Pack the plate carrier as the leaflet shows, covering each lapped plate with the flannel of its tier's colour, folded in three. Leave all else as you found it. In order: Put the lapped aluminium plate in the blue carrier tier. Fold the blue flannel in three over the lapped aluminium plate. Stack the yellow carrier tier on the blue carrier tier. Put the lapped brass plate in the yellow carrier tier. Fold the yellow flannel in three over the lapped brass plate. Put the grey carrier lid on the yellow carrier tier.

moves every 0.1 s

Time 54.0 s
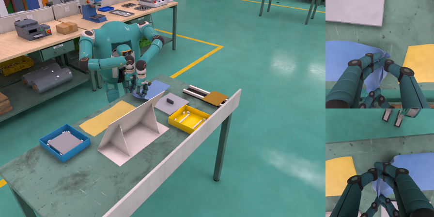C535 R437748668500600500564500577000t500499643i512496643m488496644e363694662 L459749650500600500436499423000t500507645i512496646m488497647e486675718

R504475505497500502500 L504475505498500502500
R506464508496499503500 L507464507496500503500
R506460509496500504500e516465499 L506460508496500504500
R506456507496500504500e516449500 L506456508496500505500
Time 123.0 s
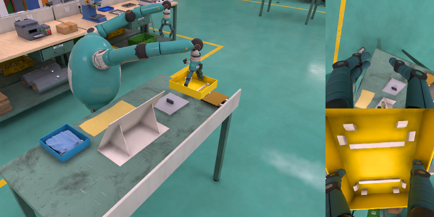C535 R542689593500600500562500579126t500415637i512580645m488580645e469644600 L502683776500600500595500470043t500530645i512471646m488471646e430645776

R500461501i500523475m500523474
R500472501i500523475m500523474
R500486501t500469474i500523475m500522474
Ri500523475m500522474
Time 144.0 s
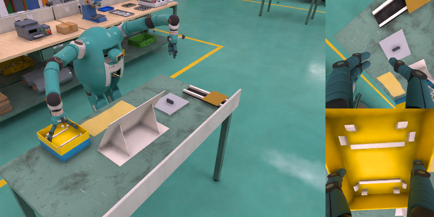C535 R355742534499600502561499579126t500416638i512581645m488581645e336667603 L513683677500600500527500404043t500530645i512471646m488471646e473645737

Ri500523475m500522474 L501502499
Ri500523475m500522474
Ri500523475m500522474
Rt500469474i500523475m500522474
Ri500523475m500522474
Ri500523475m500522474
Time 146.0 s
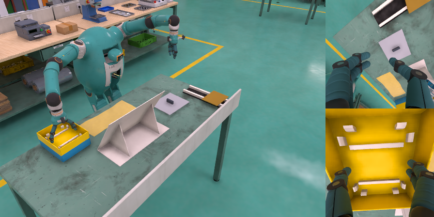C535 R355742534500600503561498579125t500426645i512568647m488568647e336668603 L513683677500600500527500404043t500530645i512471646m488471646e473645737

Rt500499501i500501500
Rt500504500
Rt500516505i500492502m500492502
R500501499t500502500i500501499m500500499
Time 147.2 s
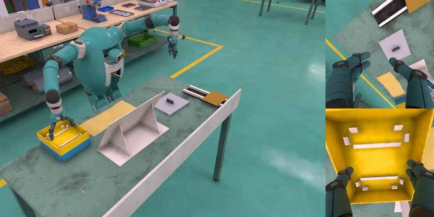C535 R355735533500600503561498579122t500430645i512569646m488569646e336665603 L513683677500600500527500404043t500530645i512471646m488471646e473645737

R500462500
R501466500
R500473500
R500481500e505491501
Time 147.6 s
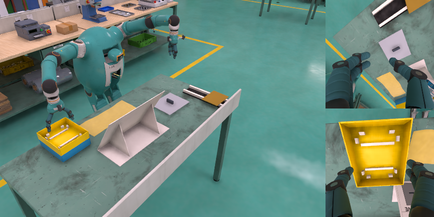C535 R355721533500600503561498579122t500430645i512569646m488569646e336660604 L513683677500600500527500404043t500530645i512471646m488471646e473645737

R500490500
hold
R500500501
hold
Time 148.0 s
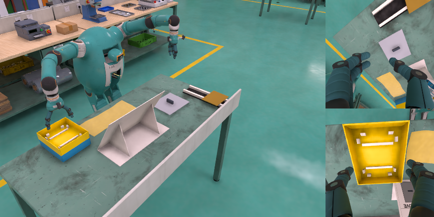C535 R355718534500600503561498579122t500430645i512569646m488569646e336658604 L513683677500600500527500404043t500530645i512471646m488471646e473645737

hold
hold
Lt500496501i500501501m500501501
Lt500481503i500507503m500507503
Lt500460500i500513508m500513508
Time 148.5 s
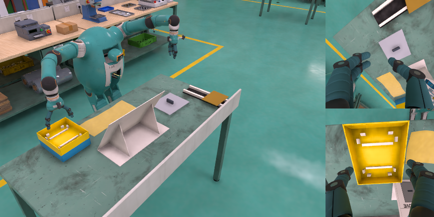C535 R355718534500600503561498579122t500430645i512569646m488569646e336658604 L513683677500600500527500404036t500525647i512472648m488472648e473645737

Lt500444490i500518508m500518508
Lt500449483i500516505
Li500511501
Lt500476484m500511499
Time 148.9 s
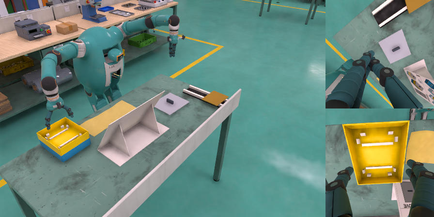C535 R355718534500600503561498579122t500430645i512569646m488569646e336658604 L513683677500600500527500404000t500481644i512478657m488478657e473645737

Lt500481487i500510498m500511498
Lm500511499
Rt500506503i500497502m500497502 Lt500482487
Rt500532509i500483507m500483507 Lt500483488i500512499m500511499
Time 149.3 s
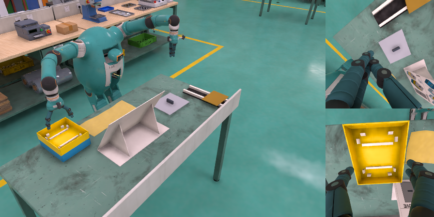C535 R355718534500600503561498579118t500433647i512568647m488568647e336658604 L513683677500600500527500404000t500479644i512477657m488476658e473645737

Rt500562507i500464510m500464510 Lt500482487m500510499
Rt500583494i500454508m500453508 Lt500483488m500510499
Rt500582475i500454503m500454503 Lt500482487i500512498
Rt500553476i500469499 Lt500483488i500513498
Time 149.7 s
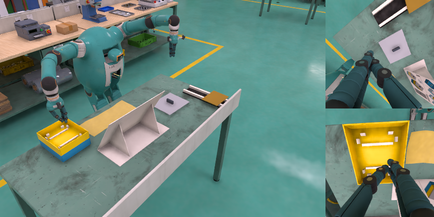C535 R355718534500600503561498579000t500520644i512523657m488523657e336658604 L513683677500600500527500404000t500480644i512477658m488477658e473645737

Rt500524486i500484498m500484499 Lt500481487
Rt500516489i500487498m500487498 Lt500482488i500513498m500510499
Rt500516490m500489499 Lt500480486m500510499
Rt500514491m500490499 Lt500482488
Rt500514491 Lt500481487 B500503499
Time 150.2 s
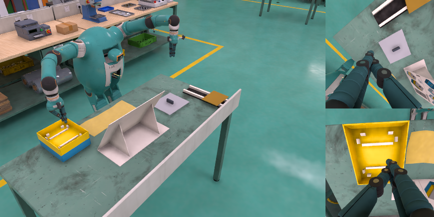C535 R355718534500600503561498579000t500522643i512523657m488525658e336658604 L513683677500600500527500404000t500480644i512478658m488477658e473645737

Rm500490499 Lt500482488 B499506498
Lt500481487 B499509497
Lt500482488 B499512497
R500500500m500489499 Lt500481487 B498514496
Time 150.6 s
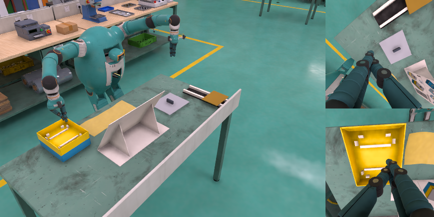C535 R355718537500600503562498578000t500521644i512523657m488525658e337658608 L514683679500600500527500404000t500480644i512478658m488477658e475645739

Lt500483488 B498517495
Lt500481487 B498520494
Lt500482488 B497523493
Lt500480486 B497525492
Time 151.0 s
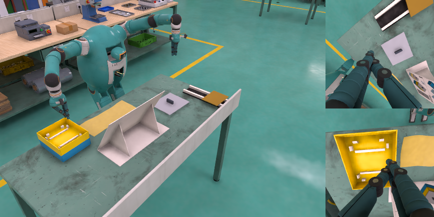C535 R356718544500600503563498577000t500521644i512523657m488524658e339658616 L517683684500600500525500403000t500481644i512478658m488477658e479645745

Lt500482488 B497527491
Lt500481487 B497529491
Lt500482488 B497531490
Lt500481487 B496533490
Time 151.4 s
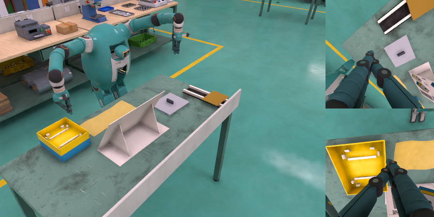C535 R356719556500600503565498576000t500521644i512523657m488524658e341658628 L522683691500600500522500403000t500481644i512478658m488477658e485645753

Lt500482488 B496535489
Lt500481487 B496537489
Lt500482488 B496538488
Lt500481487 B496538488
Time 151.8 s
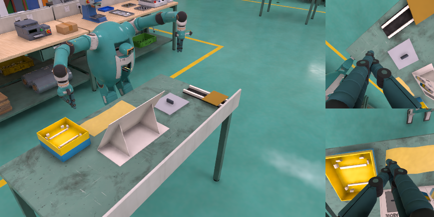C535 R358718571500600503568498573000t500521644i512523657m488524658e345658643 L528683700500600500519500402000t500481644i512478658m488477658e493645763

Lt500482488 B496539488
Lt500481487 B496539488
Lt500482488 B495540488
Lt500481487 B495540488
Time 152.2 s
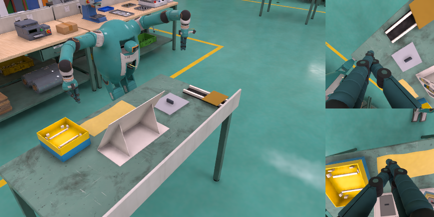C535 R360718586500600503571498571000t500521644i512523657m488524658e350658659 L535683709500600500515500401000t500481644i512478658m488477658e502645774

Lt500482488 B496540487
Lt500481487 B496540487
Lt500482488 B496540488
Lt500481487 B496539488
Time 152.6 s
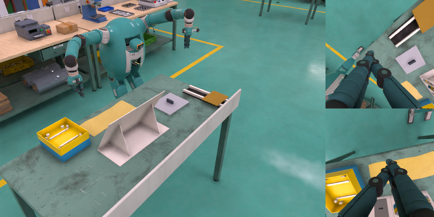C535 R363718602500600503573498568000t500521644i512523657m488524658e355658675 L542683719500600500512500401000t500481644i512478658m488477658e512645784

Lt500482488 B496538488
Lt500481487 B496536489
Lt500482488 B496535489
Lt500481487 B496533490
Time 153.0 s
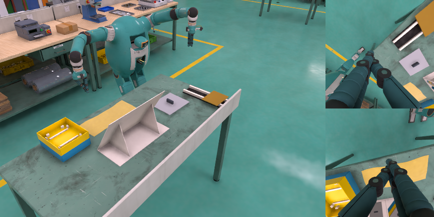C535 R366718616500600503575498566000t500521644i512523657m488524658e361658689 L549683727500600500508500400000t500481644i512478658m488477658e521645793

Lt500482488 B496532490
Lt500481487 B496530491
Lt500482488 B497528491
Lt500481487 B497526492
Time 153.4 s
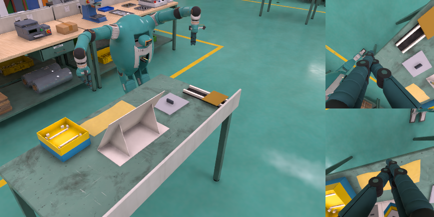C535 R369718628500600503577498563000t500521644i512523657m488524658e366658701 L554683734500600500506500400000t500481644i512478658m488477658e528645801

Lt500482488 B498523493
Lt500481487 B498520494
Lt500482488 B498518494
Lt500481487 B498515495
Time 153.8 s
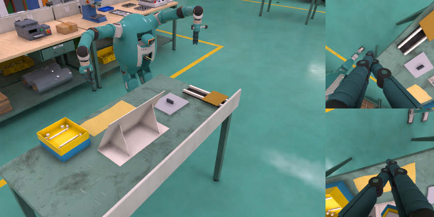C535 R371718636500600503579498562000t500521644i512523657m488524658e369658710 L559683738500600500504500400000t500481644i512478658m488477658e534645806

Lt500482488 B498512496
Lt500481487 B499509497
Lt500482488 B499507498
Lt500481487
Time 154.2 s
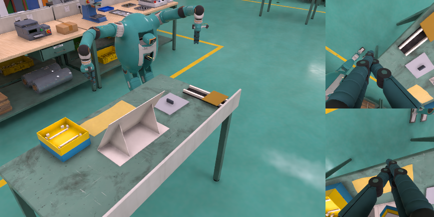C535 R372718640500600503579498561000t500521644i512523657m488524658e371658714 L561683740500600500503500400000t500481644i512478658m488477658e537645808

Lt500482488 B500502499
Lt500481487 B502504497
Lt500482488 B503508494
Lt500481487 B505512490
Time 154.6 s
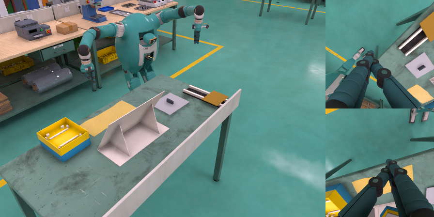C535 R371719641501600503580498560000t500521644i512523657m488524658e372658715 L561683739500600500502500400000t500481644i512478658m488477658e538645808

Lt500482488 B507516486
Lt500481487 B508520483
Lt500482488 B510524480
Lt500481487 B511527477
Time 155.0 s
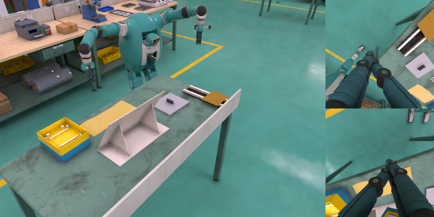C535 R371718648501600503582498556000t500521644i512523657m488524658e375658721 L565683737500600500497500400000t500481644i512478658m488477658e545645806

Lt500482488 B513530475
Lt500481487 B513532473
Lt500482488 B515534471
Lt500481487 B515536469
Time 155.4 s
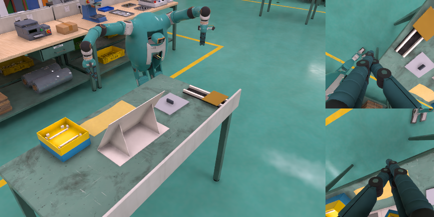C535 R371718659501600503587498550000t500521644i512523657m488524658e380658731 L571683731500600500489500401000t500481644i512478658m488477658e557645802

Lt500482488 B516537468
Lt500481487 B516537468
Lt500482488 B517538467
Lt500481487 B517538467
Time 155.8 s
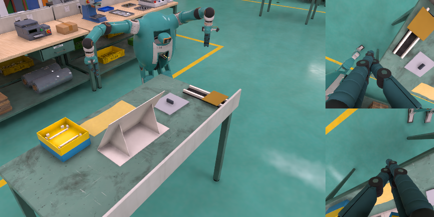C535 R371718671501600502591498541000t500521644i512523657m488524658e387658743 L578683724500600500479500402000t500481644i512478658m488477658e570645796

Lt500482488 B516538468
Lt500481487 B515537469
Lt500482488 B515535470
Lt500481487 B514533471
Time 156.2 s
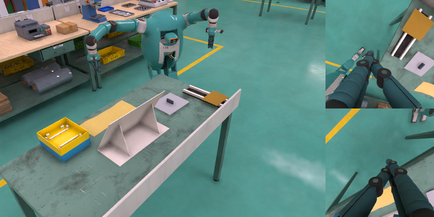C535 R373718684501600502595498532000t500521644i512523657m488524658e396658753 L584683717500600500470500405000t500481644i512478658m488477658e583645789

Lt500482488 B513531473
Lt500481487 B512529476
Lt500482488 B511525479
Lt500481487 B509522482
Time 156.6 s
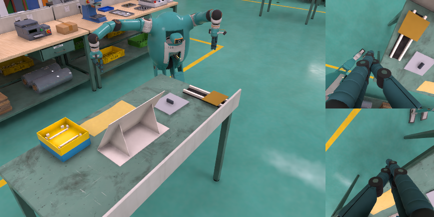C535 R375718693501600502597498525000t500521644i512523657m488524658e403658760 L588683711500600500463500407000t500481644i512478658m488477658e592645782

Lt500482488 B508519484
Lt500481487 B506515487
Lt500482488 B504511491
Lt500481487 B502506495
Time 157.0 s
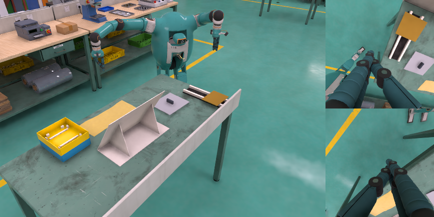C535 R377718698501600502598498521000t500521644i512523657m488524658e407658764 L590683707500600500460500409000t500481644i512478658m488477658e597645779

Lt500482488 B501503498
Lt500481487 B503503498
Lt500482488 B507507497
Lt500481487 B512512495
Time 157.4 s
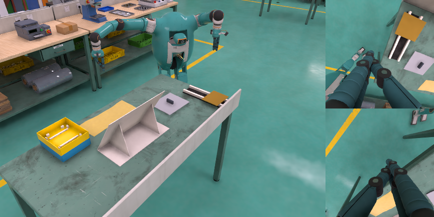C535 R377718698502600502598498521000t500521644i512523657m488524658e409658764 L590683706500600500459500409000t500481644i512478658m488477658e599645777

Lt500482488 B518517494
Lt500481487 B522521492
Lt500482488 B526525490
Lt500481487 B529529488
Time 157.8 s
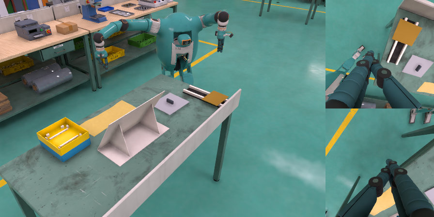C535 R385718695502600502598498518000t500521644i512523657m488524658e418658761 L598683698500600500457500410000t500481644i512478658m488477658e608645769

Lt500482488 B533531487
Lt500481487 B535534486
Lt500482488 B537536486
Lt500481487 B538537485
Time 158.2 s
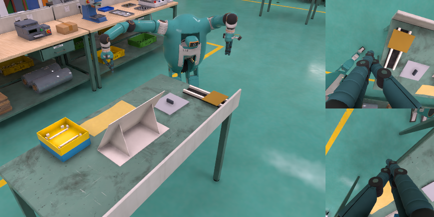C535 R397718690502600502599498514000t500521644i512523657m488524658e432658754 L610683684500600500453500412000t500481644i512478658m488477658e623645755

Lt500482488 B539537485
Lt500481487 B539537485
Lt500482488 B538536485
Lt500481487 B537535485
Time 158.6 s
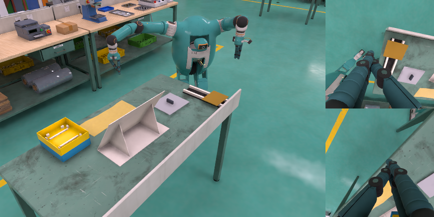C535 R410718684502600502599498510000t500521644i512523657m488524658e448658747 L623683668500600500449500414000t500480644i512478658m488477658e638645739

Lt500482488 B535534486
Lt500481487 B532531488
Lt500482488 B529528489
Lt500481487 B526525490
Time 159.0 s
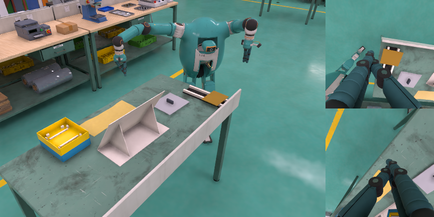C535 R421718678502600502600498506000t500521644i512523657m488524658e461658739 L633683655500600500446500416000t500480644i512478658m488477658e651645724

Lt500483488 B522521491
Lt500481487 B517516493
Lt500482488 B512512495
Lt500480486 B507508497
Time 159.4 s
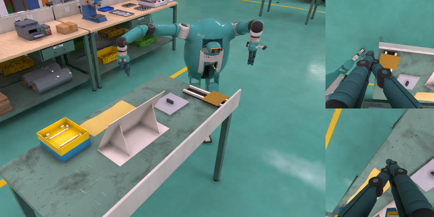C535 R427718675502600502600498504000t500521644i512523657m488524658e468658735 L639683647500600500444500417000t500481644i512479658m488477658e658645716

Lt500482488
Lt500481487
Lt500482488
Lt500481487
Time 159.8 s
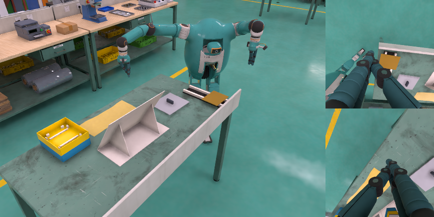C535 R427718675502600502600498504000t500521644i512523657m488524658e469658735 L639683646500600500444500417000t500480644i512479658m488477658e659645715

Lt500483488
Lt500481487
Lt500482488
Lt500481486
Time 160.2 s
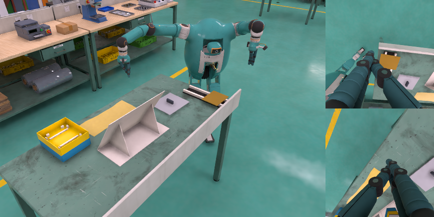C535 R427718675502600502600498504000t500521644i512523657m488524658e469658735 L639683646500600500444500417000t500480644i512479658m488477658e659645715

Lt500482488
Lt500481487
R502500498500501500500 L500500502t500482488
R510500490500505500500 L499502509t500481487
R521501481500510500500 L498506516t500483488
